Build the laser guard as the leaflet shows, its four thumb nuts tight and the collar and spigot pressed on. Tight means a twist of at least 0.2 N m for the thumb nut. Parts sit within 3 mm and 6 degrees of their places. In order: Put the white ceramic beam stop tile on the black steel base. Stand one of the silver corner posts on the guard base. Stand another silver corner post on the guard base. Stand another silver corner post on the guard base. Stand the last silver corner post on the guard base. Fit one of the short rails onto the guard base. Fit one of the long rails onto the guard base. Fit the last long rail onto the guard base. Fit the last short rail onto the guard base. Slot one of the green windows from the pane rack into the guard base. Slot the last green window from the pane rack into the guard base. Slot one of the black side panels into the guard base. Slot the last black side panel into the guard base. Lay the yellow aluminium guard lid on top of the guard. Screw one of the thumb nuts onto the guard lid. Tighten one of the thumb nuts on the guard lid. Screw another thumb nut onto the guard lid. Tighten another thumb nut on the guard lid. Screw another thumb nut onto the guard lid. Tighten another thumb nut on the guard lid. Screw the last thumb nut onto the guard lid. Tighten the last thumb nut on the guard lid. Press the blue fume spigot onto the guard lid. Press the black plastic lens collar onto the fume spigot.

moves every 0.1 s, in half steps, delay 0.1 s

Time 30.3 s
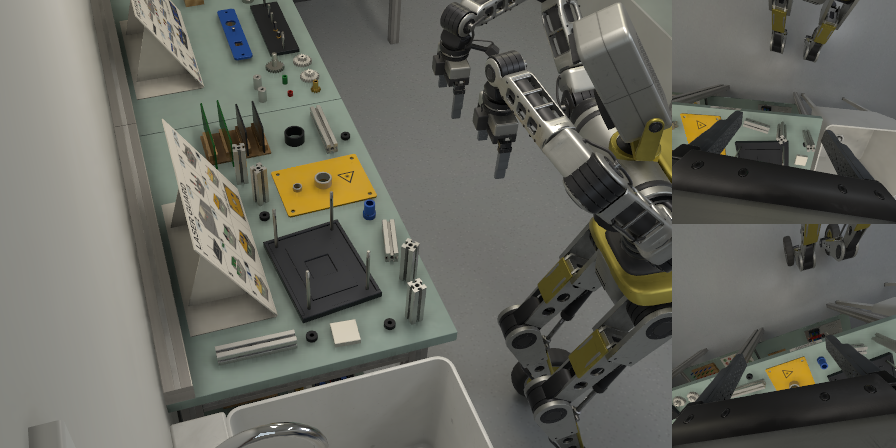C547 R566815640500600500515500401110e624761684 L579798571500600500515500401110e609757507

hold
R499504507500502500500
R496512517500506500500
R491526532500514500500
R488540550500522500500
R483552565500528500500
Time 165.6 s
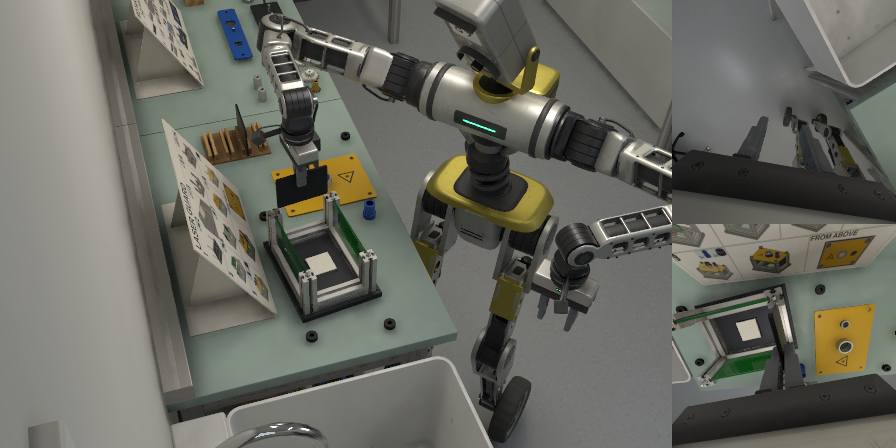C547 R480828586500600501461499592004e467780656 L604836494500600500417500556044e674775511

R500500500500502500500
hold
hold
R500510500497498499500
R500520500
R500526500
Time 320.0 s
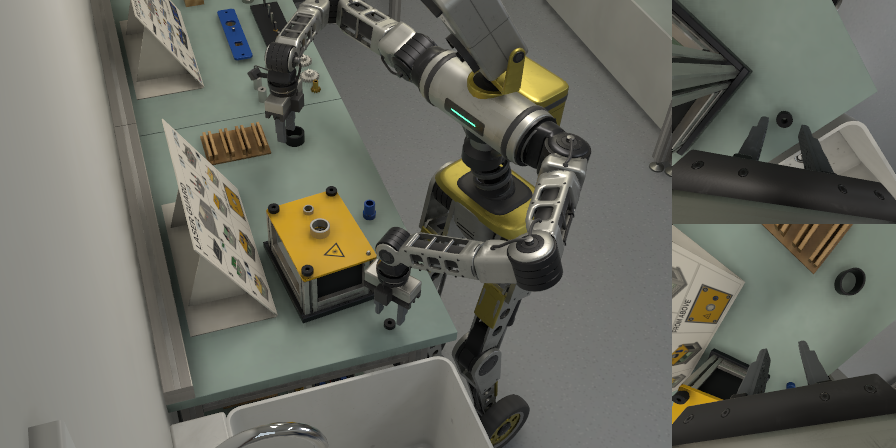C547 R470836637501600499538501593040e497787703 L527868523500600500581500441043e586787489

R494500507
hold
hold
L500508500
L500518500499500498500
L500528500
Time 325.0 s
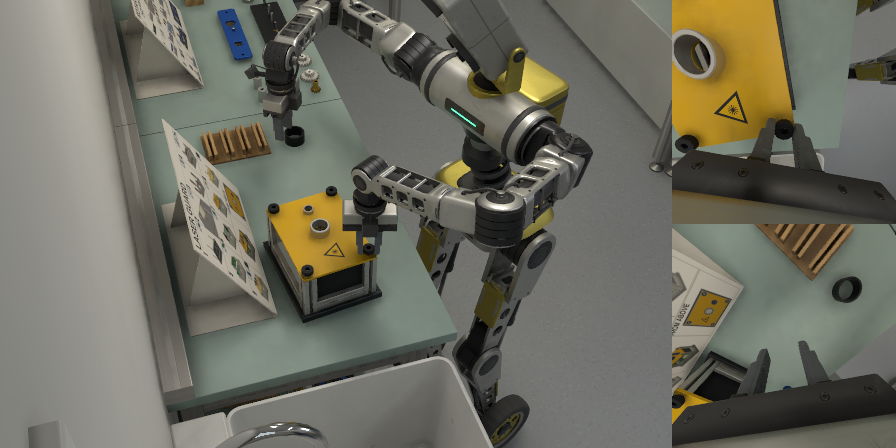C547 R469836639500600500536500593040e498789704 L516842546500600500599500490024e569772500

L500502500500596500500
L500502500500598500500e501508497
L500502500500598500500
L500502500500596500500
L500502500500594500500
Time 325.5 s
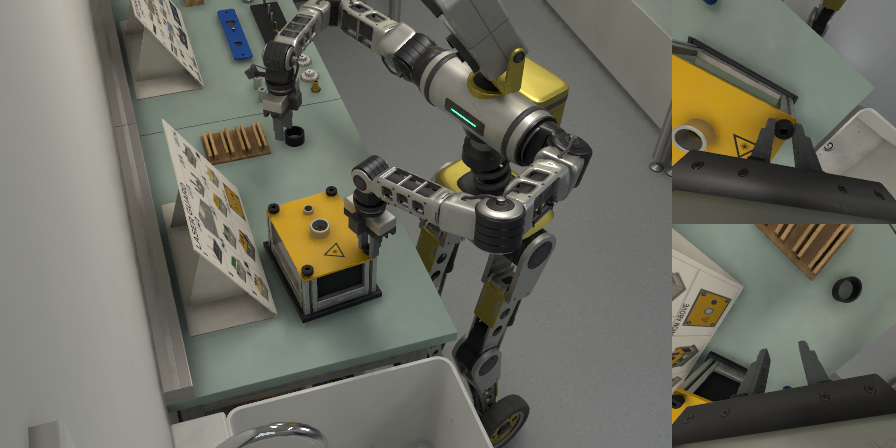C547 R469836639500600500536500593040e498789704 L516842546500600500555500417024e569775499

L500502500500596500500
L500502500500596500500e498504501
L500502500500596500500
L500502500500588500500
L500502500500556500500
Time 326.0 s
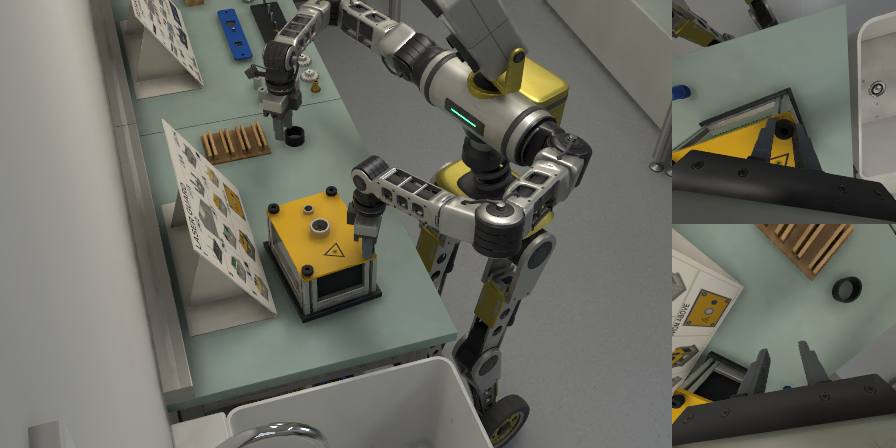C547 R469836639500600500536500593040e498789704 L516842546500600500471500404024e569777499

hold
L500502500500504500500
hold
hold
L500502500500498500510
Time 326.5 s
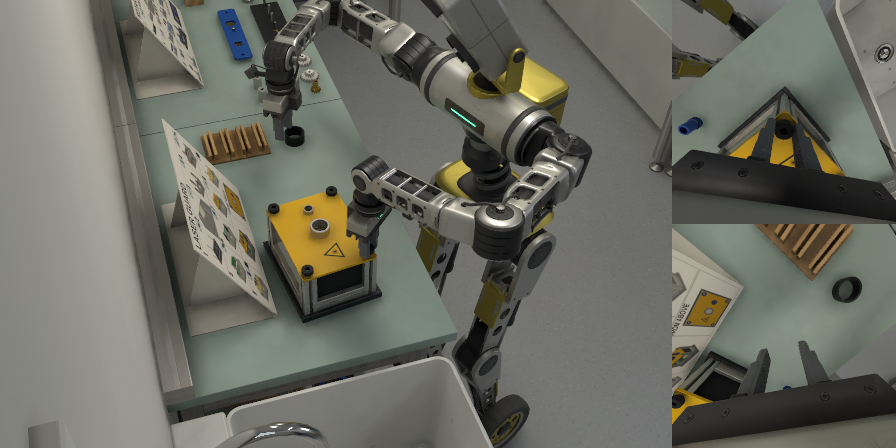C547 R469836639500600500536500593040e498789704 L516842546500600500448500415024e569778498

L500502500500498500509
L500500500500492500500
L500498500500454500500
L500498500500412500500
L499500498500392500500e501488502
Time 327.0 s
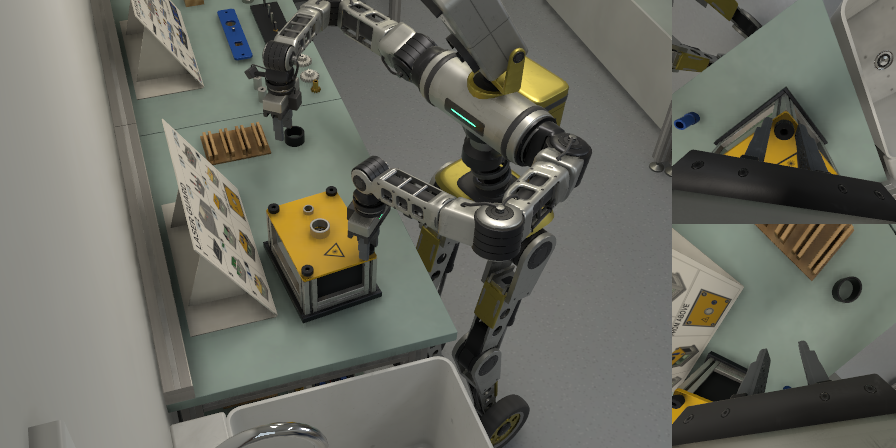C547 R469836639500600500536500593040e498789704 L516842546500600500460500408033e569778498

L500500500500388500500
L500500500500388500500
L500500500500388500500e500484504
L500500500500388500500
L500500500500388500500
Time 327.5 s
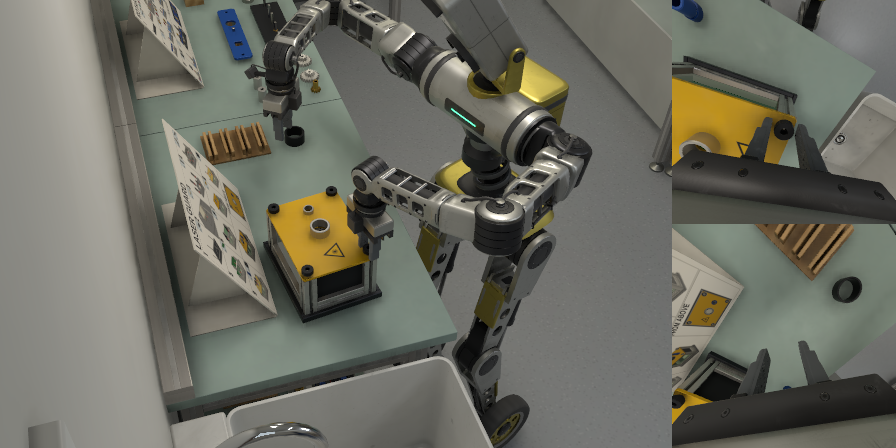C547 R469836639500600500536500593040e498789704 L516842546500600500557500418033e569774499

L500500500500388500500
L500500500500388500500
L500500500500388500500e501484504
L500500500500388500500
L498498501501388502500
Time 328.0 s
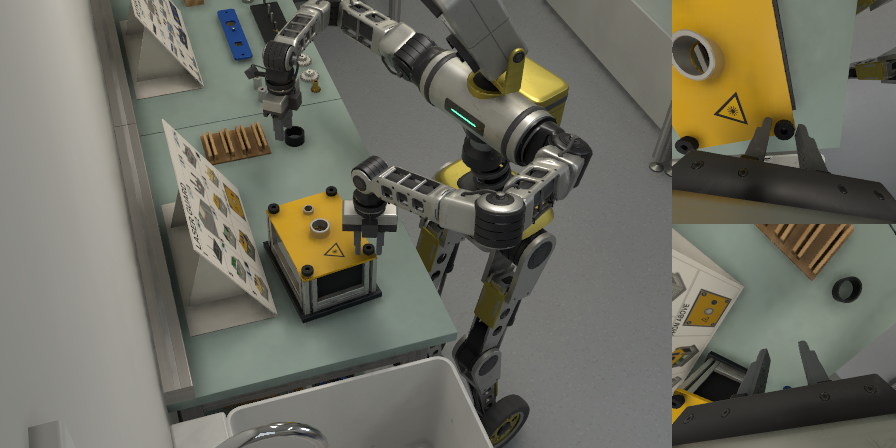C547 R469836639500600500536500593040e498789704 L516842546500600500600500507033e569771500

L500500500500388500500
L502500499500388500500e500480506
L500500500500388500500
L500500500500388500500
L500500500500388500500
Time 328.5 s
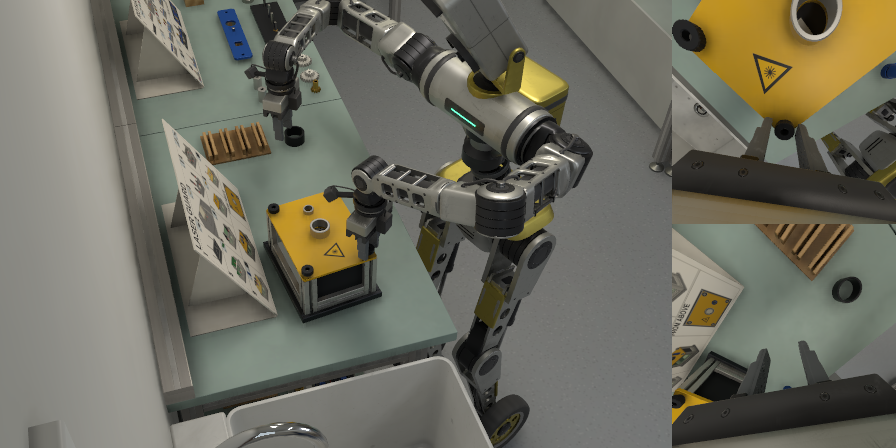C547 R469836639500600500536500593040e498789704 L516842546500600500545500589033e569767502

L500500500500388500500e500478511
L500500500500388500500
L500500500500388500500
L500500500500386500500
L500500500500388500500
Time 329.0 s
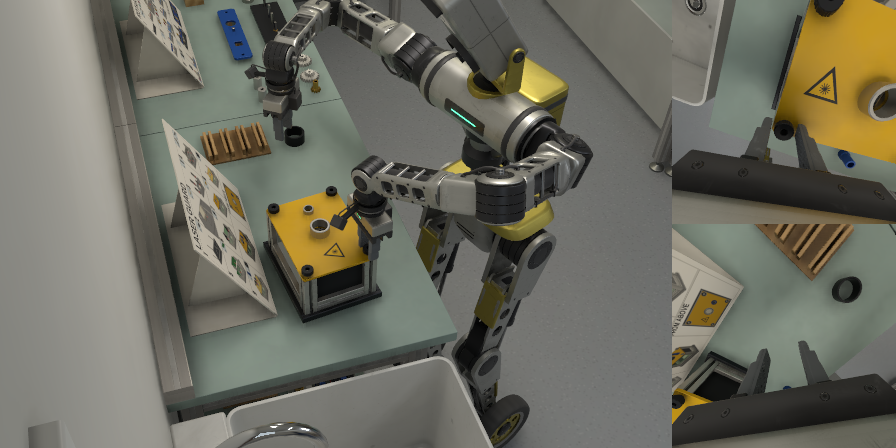C547 R469836639500600500536500593040e498790704 L516842546500600500446500584033e569762504

L500500500500388500500e498472516
L500500500500388500500
L500498500500388500500
L500500500500388500500
L500500500500396500500
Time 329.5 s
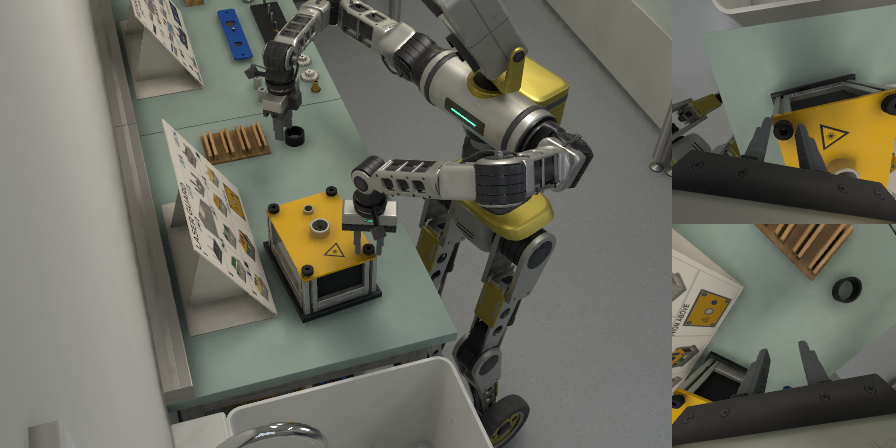C547 R469836639500600500536500593040e498789704 L516842546500600500400500497033e569756508

L500500500500434500500
L500500500500474500500
L500500500
L500500500500502500467
hold
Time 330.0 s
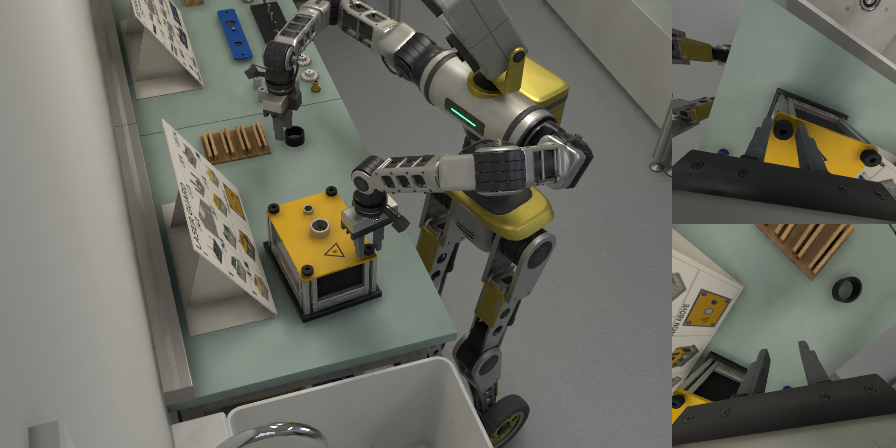C547 R469836639500600500536500593040e498789704 L516842546500600500414500448033e568752511

hold
hold
L499500498500506500500
L500500500500546500500
L500500500500588500500
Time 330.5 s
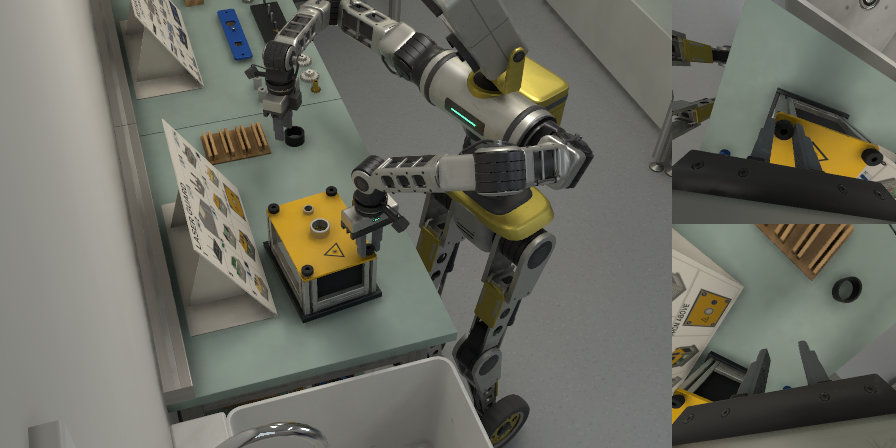C547 R469836639500600500536500593040e498789704 L516842546500600500413500451025e568753510

L500500500500608500500
L499500498500612500500
L499500498500612500500
L499500498500612500500e502518488
L499500498500612500500
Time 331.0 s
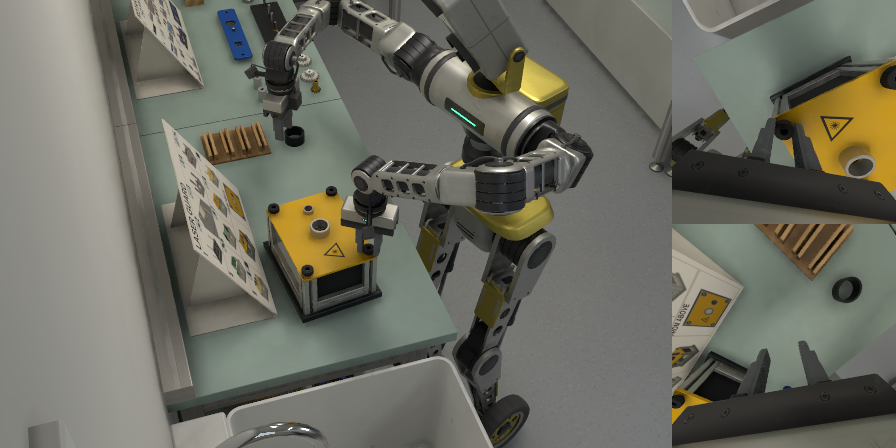C547 R469836639500600500536500593040e498789704 L516842546500600500408500540025e569759505

L499500498500612500500
L499500498500612500500
L499500498500612500500
L498500501500612500500
L498500501500614500500e500514494
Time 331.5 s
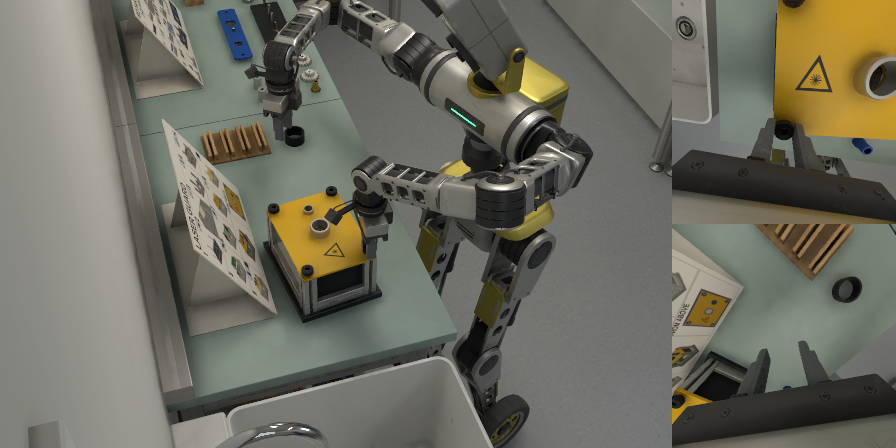C547 R469836639500600500536500593040e498789704 L516842546500600500487500599025e569765503

L498500501500614500500
L500500500500612500500
L500500500501612502500
L500500500500612500500
L498500501500612500500e499510498
